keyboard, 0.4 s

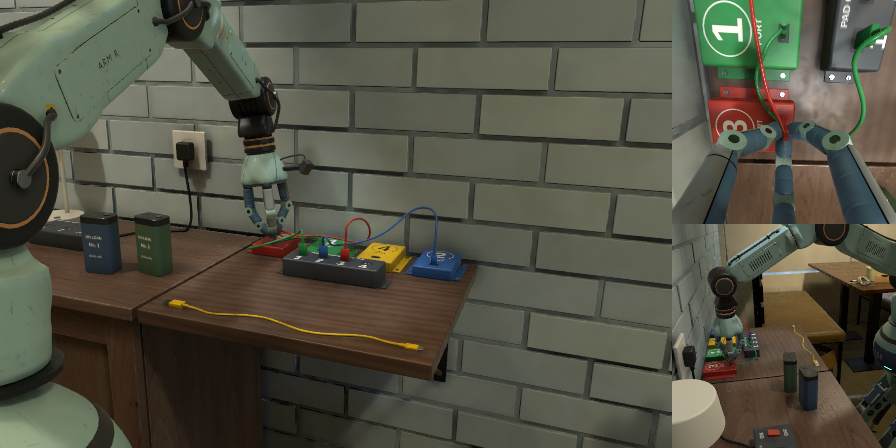R -121 306 1089, 14 99 -6, -74 6 -66, 2, tips 0 -9 146, 9 7 147, -7 3 146. Base. Camera 1159, 0 26 97, 100 -1 0

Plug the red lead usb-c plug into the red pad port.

> a6 f2 w7 x2
